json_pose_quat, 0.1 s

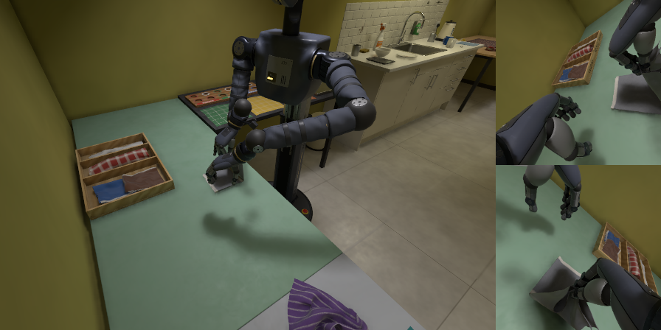R 434 -23 111, -10 3 -99, 95 -29 -10, 0, tips 14 42 126, 20 54 127, 2 50 127, -12 47 121, -28 90 109. L 582 92 145, 8 -3 -100, -40 92 -6, 56, tips 15 -12 125, 21 -82 125, 4 -83 126, -13 -83 122, -27 -85 109. Base. Camera 1058 568 732, -63 -48 -61, -62 78 2
{"right": {"position": [0.434, -0.023, 0.111], "rotation": [0.040, -0.804, -0.593, 0.031], "gripper": 0.000, "thumb": [0.014, 0.042, 0.126], "index": [0.020, 0.054, 0.127], "middle": [0.002, 0.050, 0.127], "ring": [-0.012, 0.047, 0.121], "little": [-0.028, 0.090, 0.109]}, "left": {"position": [0.582, 0.092, 0.145], "rotation": [0.034, -0.204, 0.978, -0.024], "gripper": 0.056, "thumb": [0.015, -0.012, 0.125], "index": [0.021, -0.082, 0.125], "middle": [0.004, -0.083, 0.126], "ring": [-0.013, -0.083, 0.122], "little": [-0.027, -0.085, 0.109]}, "base": [0.000, 0.000, 0.000]}

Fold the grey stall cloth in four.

{"right": {"position": [0.445, -0.027, 0.110], "rotation": [0.084, -0.801, -0.590, 0.063], "gripper": 0.001, "thumb": [0.018, 0.069, 0.116], "index": [0.019, 0.038, 0.121], "middle": [0.004, 0.041, 0.122]}, "left": {"position": [0.582, 0.092, 0.146], "gripper": 0.055, "middle": [0.004, -0.082, 0.126]}}
